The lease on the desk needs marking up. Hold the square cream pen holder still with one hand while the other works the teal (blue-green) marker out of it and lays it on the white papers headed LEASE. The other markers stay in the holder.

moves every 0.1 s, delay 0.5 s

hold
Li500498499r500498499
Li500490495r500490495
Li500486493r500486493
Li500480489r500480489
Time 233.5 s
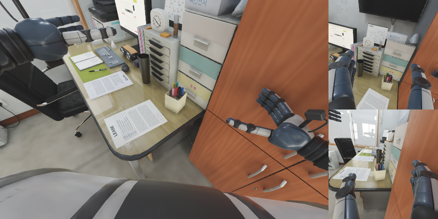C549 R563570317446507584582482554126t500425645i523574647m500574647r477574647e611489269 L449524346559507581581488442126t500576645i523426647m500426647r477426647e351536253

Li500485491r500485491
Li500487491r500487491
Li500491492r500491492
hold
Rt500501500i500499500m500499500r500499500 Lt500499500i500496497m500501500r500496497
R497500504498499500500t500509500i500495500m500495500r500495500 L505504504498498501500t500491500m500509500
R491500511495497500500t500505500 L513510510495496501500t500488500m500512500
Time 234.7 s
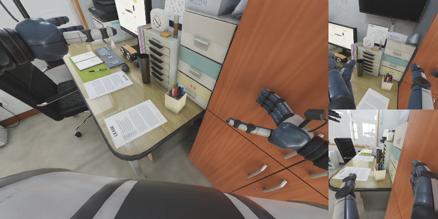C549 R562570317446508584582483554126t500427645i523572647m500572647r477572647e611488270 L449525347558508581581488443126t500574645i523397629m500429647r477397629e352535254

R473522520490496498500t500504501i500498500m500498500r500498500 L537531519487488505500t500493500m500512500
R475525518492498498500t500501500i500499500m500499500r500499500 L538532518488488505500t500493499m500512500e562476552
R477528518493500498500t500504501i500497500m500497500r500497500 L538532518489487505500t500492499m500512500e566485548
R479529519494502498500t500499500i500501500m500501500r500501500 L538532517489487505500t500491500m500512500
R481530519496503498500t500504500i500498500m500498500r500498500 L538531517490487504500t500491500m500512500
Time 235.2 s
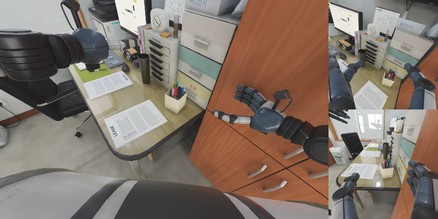C549 R551575328437521575575492565114t500433646i523565647m500565647r477565647e599484277 L464538357543527586590484460094t500559645i523397629m500447647r477397629e365511280

R484531519497504498500t500499499i500501500m500501500r500501500 L537532516490487504500t500490500m500512500
R487533520497505498500e478524522 L537532516490487504500t500491500m500511500
R490532522497506498500e478527520 L538532516491486504500t500489500m500505500
R493532523498507498500e483527517 L538532516491486504500t500488500m500504500
R497531525499508498500 L538532517491486504500t500488500
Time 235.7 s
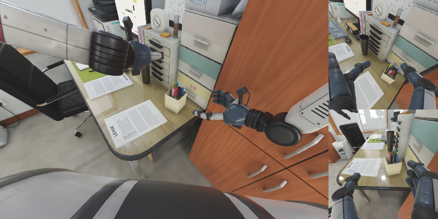C549 R537590339437534569574501567111t500435646i523564647m500564647r477564647e586493292 L485556367518550585598486487065t500548645i523397629m500466647r477397629e405499309

R499531526499508498500 L538532517491486503500t500488500
R501527524499507498500 L534529516492487503500t500497499m500506498
R503521520499506499500 L527524513494489502500t500491497i500503503m500516494r500503503
R503512513500504499500 L517515508497493501500t500498500i500501500m500501500r500501500
R502506506 L507506504t500493499i500501501m500506499r500501501
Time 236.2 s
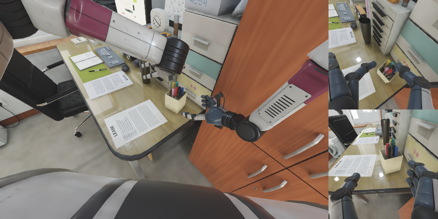C549 R532605350443539573579501561112t500435645i523564647m500564647r477564647e579505300 L502572375496563578599492512042t500536645i523397629m500477647r477397629e432504318

Lt500499501i500498498m500491503r500498498
Lt500499501
L500500500500500500500
Li500498498r500498498
hold
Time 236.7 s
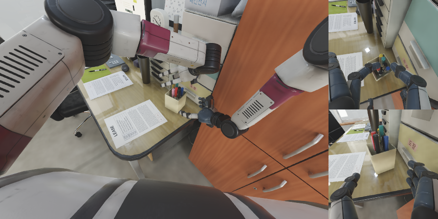C549 R532618361452541578585500552112t500435645i523564647m500564647r477564647e574517305 L518586382477572566594500533021t500525644i523399631m500486644r477399631e460518319

R498501502 L499500501
R493506511500499500500 L498503504
R487512521500497500500 L497507508
R484516529501496501500 L496510511
R482517532501496501500 L495511512500499500500
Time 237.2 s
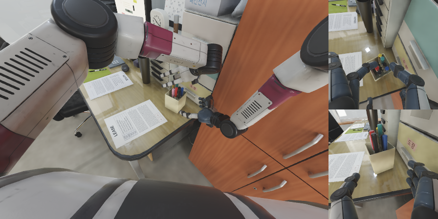C549 R533618361453541578586500552112t500435645i523564647m500564647r477564647e574517305 L518586382477571566594500533026t500523645i523400631m500479646r477400631e460518319

R481518532501496500500 L495512512
R481517529501496500500 L496512511
R483513522500496500500 L497512508
R487508515500497500500 L498509505
R493503507 L499505502
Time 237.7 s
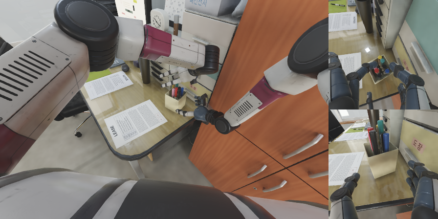C549 R528622369450540577584500555112t500435645i523564647m500564647r477564647e572523306 L517588385477571566594500533027t500523645i523399631m500479646r477399630e460520319

hold
R500500500
Rt500505500i500496500m500496500r500496500
hold
hold
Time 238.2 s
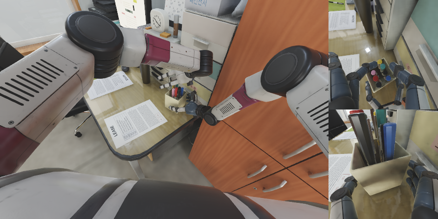C549 R519630382444539573579500561112t500435645i523564647m500564647r477564647e566536308 L515594390476571566594500534027t500523645i523399630m500479646r477399630e461525320

Rt500503500i500496500m500496500r500496500
hold
Rt500502500i500496500m500496500r500496500
Rt500502500i500496500m500496500r500496500
Rt500502500
Rt500503500i500496500m500496500r500496500
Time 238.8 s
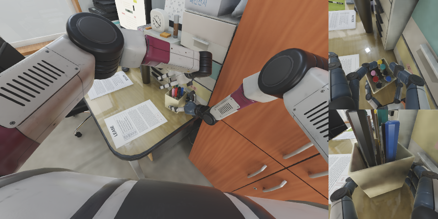C549 R519630382444539573579500561103t500439645i523560647m500560647r477560647e566536308 L514594390476571566594500534027t500523645i523399630m500479646r477399630e461525320

Rt500503500i500496500m500496500r500501500
Rt500499500i500496500m500496500
Ri500496500m500501500
Ri500496500
Ri500496500
Rt500506500i500499500m500498500r500498500
Rt500516500i500494500m500493500r500494500
Rt500524500i500490500m500488500r500489501 L500503501
Rt500524499i500487500m500488500r500489501 L500507501
Rt500525499i500485500m500487500r500488501 L500511501
Rm500487500 L500513500
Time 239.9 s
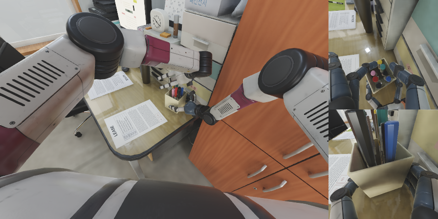C549 R519630382444539573579500561095t500442645i523550647m500554647r477557647e566536308 L514594390476571566594500534027t500523645i523399630m500479646r477399630e461525320

L500512500
L500510500
L500506500
hold
hold
L500500500500499500500t500495500i500499499m500504500r500499499
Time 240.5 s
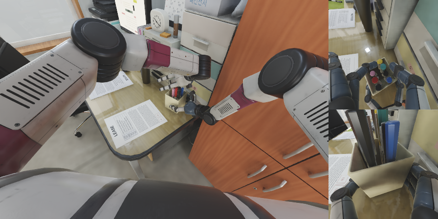C549 R519630382444539573579500561089t500445645i523550647m500552647r477554647e566536308 L514598390476571566594500534027t500523645i523399630m500479646r477399630e462528320

hold
Lt500495500m500504500
Lt500495500i500498498m500504500r500498498
Lt500495500m500504500
Lt500495500m500504500
Lt500495500m500505500
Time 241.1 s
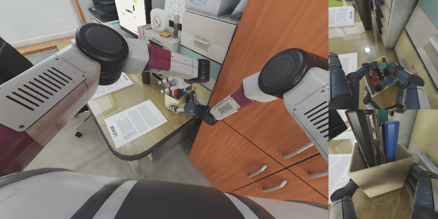C549 R519630382444539573579500561089t500445645i523550647m500552647r477554647e566536308 L515601390476571566594500535024t500522645i523399631m500480646r477399631e462530319

Lt500495500m500502500
Lt500495498i500498498m500508497r500498498
Lt500488494i500501500m500520490r500501500
Lt500481490i500504503m500530483r500504503
Lt500481490i500506504m500530483r500506504
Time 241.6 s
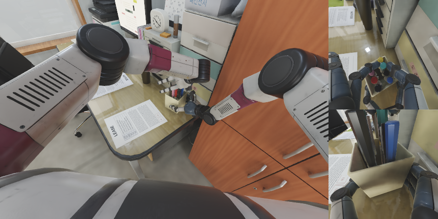C549 R519630382444539573579500561089t500445645i523550647m500552647r477554647e566536308 L515601390476571566594500535013t500516645i523400632m500485646r477400632e462530319

L500498500i500505504m500531483r500505504
L500493500i500503502r500503502
L500484500
L499474500i500501500r500501500
L499465500i500502501r500502501
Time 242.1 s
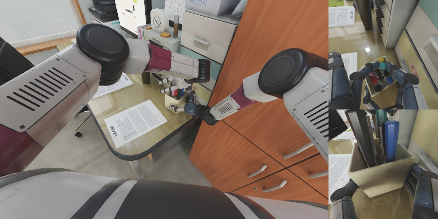C549 R519630382444539573579500561089t500445645i523550647m500552647r477554647e566536308 L515601390476571566594500535008t500512644i523404635m500487646r477404635e462530319

L500456500i500504502r500504502
L501452500i500506503r500506503
L501450500
L500451500i500505503r500505503
L500456500i500505502r500505503
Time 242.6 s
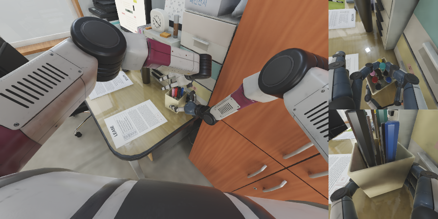C549 R519630382444539573579500561089t500445645i523550647m500552647r477554647e566536308 L514593390476571566594500535007t500512644i523411640m500487646r477411640e461523319

L500466500
L500482500
L500494500i500502501r500500499
hold
Lr500500499
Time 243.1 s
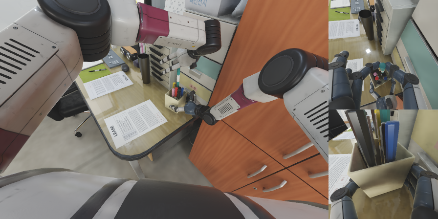C549 R519630382444539573579500561089t500445645i523550647m500552647r477554647e566536308 L515571390476571566594500535007t500512644i523417643m500487646r477417643e459513318

Lr500501501
L491500497502501501500
L477501490505502502500e469492504
L463506484507503502500e455490505
L455514481507503502500e452490503
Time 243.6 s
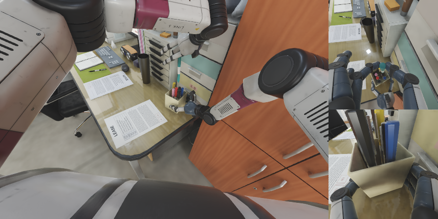C549 R519630382444539573579500561089t500445645i523550647m500552647r477554647e566536308 L515562390476571566594500535007t500512644i523422645m500487646r477421644e459508316

L453522480507503502500
L454527480506502502500
L456531481506502502500
L458534481506502502500
L460536482506502502500
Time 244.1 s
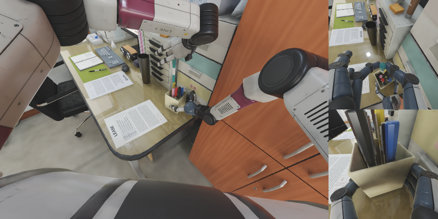C549 R519630382444539573579500561089t500445645i523550647m500552647r477554647e566536308 L506562386476567571595500532007t500512644i523423645m500487646r477422645e448505318

L461537483507502503500
L462540484507502503500
L464542485507503503500
L469541488508503502500
L475539492509503503500
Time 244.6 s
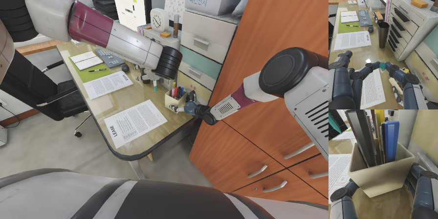C549 R519630382444539573579500561089t500445645i523550647m500552647r477554647e566535308 L483576376478557580596499527007t500512644i523423645m500487646r477422645e427505318

L486532491506502503500
L498522487500501502500e504519504
L507516481494500502500
L509517477491500503500
R500500501 L510521475489499503500
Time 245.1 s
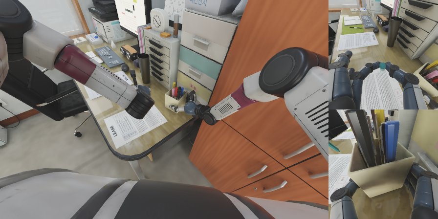C549 R519630382444540573579500561089t500445645i523550647m500552647r477554647e566535308 L464596369480545587598499522007t500512644i523423645m500487646r477422645e418516319

L510523476488499503500
L509524476488499503500
L507527477488499503500
L505530480488499503500
L503531483488499503500
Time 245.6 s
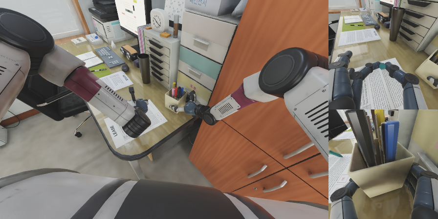C549 R519630382444539573579500561089t500445645i523550647m500552647r477554647e566535309 L463608361480545587598504520007t500512644i523423645m500487646r477422645e420525322

L500532486488498502500
L498531489489498500500m500526485r500500499
L498526493491499498500
L498519495493499498500
L498511498
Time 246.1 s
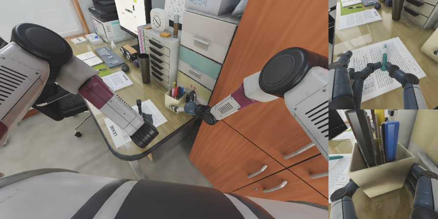C549 R519630382444540573579500561089t500445645i523550647m500552647r477554647e566535308 L467621348476560576597514520003t500511644i523423645m500490645r477422645e427531323

hold
hold
Rt500523499i500487499 L499501500499500500500t500484493m500525486
Rt500511500i500494500m500494500r500495500 Lt500492497m500513494
Rt500499500i500501500m500501500r500501500 Lt500500499m500501500
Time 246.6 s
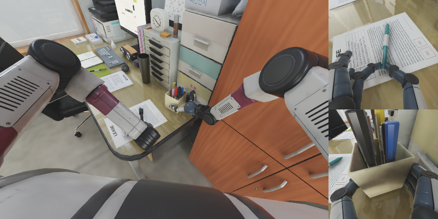C549 R519630382444540573579500561089t500445645i523550647m500552647r477554647e566535308 L466636343474572564596517520001t500511643i523423645m500492645r477422645e427539323

Rt500498500i500502500m500502500r500502500 L500502500t500501500m500500499
Rt500498500i500503500m500503500r500503500 Lt500503500m500500499
Rt500497500i500504500m500504500r500504500 Lt500504500m500500498
Rt500491500i500510500m500508500r500509500 Lt500510501i500492496m500496499r500492496
Rt500491500i500511500m500509500 Lt500513502i500486492m500495500r500484491
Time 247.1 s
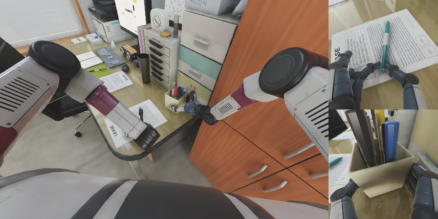C549 R519630382444539573579500561090t500444645i523550647m500552647r477554647e566535308 L466637343474573564596517520005t500511644i523423645m500489646r477422645e426539323

Rt500494500r500504500 Lt500514502i500483490m500494500
Lt500515503i500487491m500496501r500484490
Lt500515503i500489492m500499500r500489492
Lt500515504i500492494m500500501r500492494
Lt500517503m500498500
